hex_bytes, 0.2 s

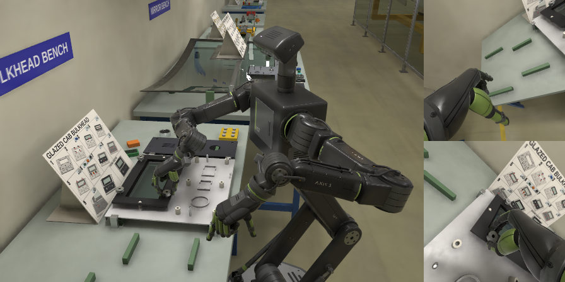R -171 760 1175, 0 100 0, -100 0 5, 21, tips 14 27 124, 24 62 125, 6 64 125, -10 43 56, -22 42 51. L 39 652 802, 0 100 1, 99 0 11, 69, tips 15 11 123, 15 -103 125, 6 -43 74, -10 -40 66, -22 -39 60. Base. Camera 846, -1 43 90, 100 1 0

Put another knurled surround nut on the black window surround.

7F0801817800800800C547E874A82C81286681980185481980080080080080080080080080080080080048C800800800800800800800800800800800800800800800800800800
